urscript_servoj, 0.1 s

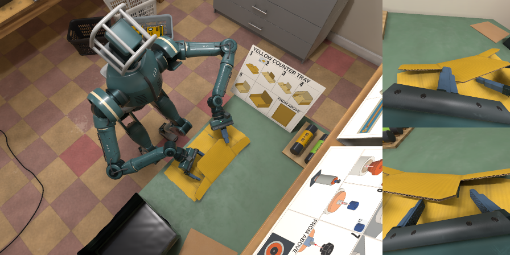R joints 40 32 -51 113 -158 69 40, 545 -86 818, 73 27 -62, 35 -94 0, 110. L joints 90 47 -104 114 -152 40 71, 558 94 877, 75 -41 -52, -49 -87 -1, 0. Torso joints 281. Base. Camera 774 -349 2038, -31 30 -90, 75 67 -4
servoj([0.7029, 0.5632, -0.8883, 1.9649, -2.7596, 1.1975, 0.6906]) # right
rq_move(0) # right
servoj([1.5730, 0.8221, -1.8148, 1.9941, -2.6446, 0.7023, 1.2313]) # left
rq_move(255) # left
set_torso([0.281])
set_base([0.000, 0.000, 0.0000])

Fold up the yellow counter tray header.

servoj([0.6969, 0.5551, -0.9069, 1.9236, -2.7404, 1.2041, 0.6792]) # right
servoj([1.6135, 0.7968, -1.8253, 1.9458, -2.5494, 0.6642, 1.1746]) # left
set_torso([0.280])
set_base([0.000, 0.000, 0.0002])
